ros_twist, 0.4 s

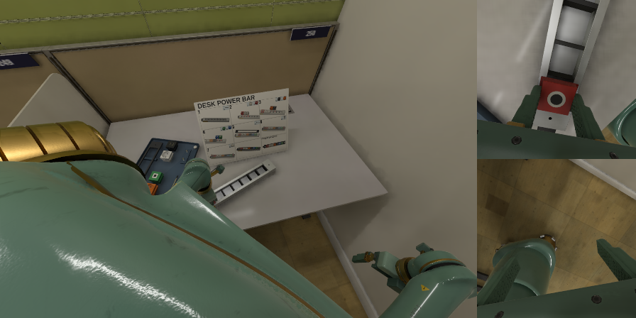R 358 -311 801, 0 0 -100, 0 -100 0, 110. L 212 282 800, -1 0 -100, -33 -94 1, 43. Base. Head 37 56. Camera 103 43 1425, 45 34 -83, 61 -80 0

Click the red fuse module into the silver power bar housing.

right_twist: {linear: {x: 0.000, y: 0.000, z: 0.000}, angular: {x: 0.00, y: 0.00, z: 0.00}}
right_gripper: {position: 0.110}
left_twist: {linear: {x: -0.001, y: 0.002, z: -0.017}, angular: {x: 0.00, y: 0.00, z: 0.00}}
left_gripper: {position: 0.033}
cmd_vel: {linear: {x: 0.000, y: 0.000}, angular: {z: 0.000}}
head: {pan: 0.00, tilt: 0.00}
